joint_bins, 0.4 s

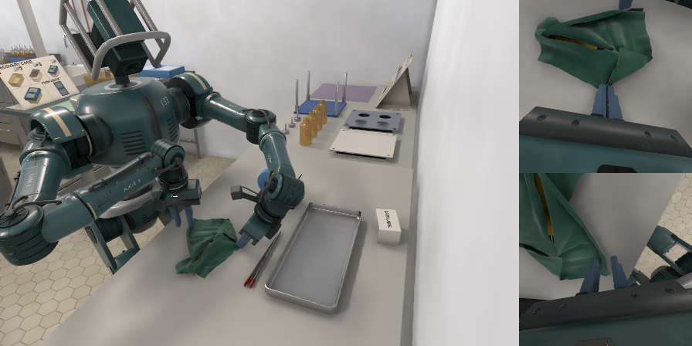R joints 80 36 -80 126 91 -92 -41, 312 -75 922, -10 11 -99, -76 -65 0, 21. L joints 85 -1 -94 43 -61 101 -119, 471 -26 898, -54 -15 -83, -26 96 0, 2. Torso joints 355. Base. Camera 933 -485 1440, -57 67 -48, 77 63 -5

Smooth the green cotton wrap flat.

126 131 133 116 132 133 133 58 128 128 128 128 128 128 128 0 128 128 128 128
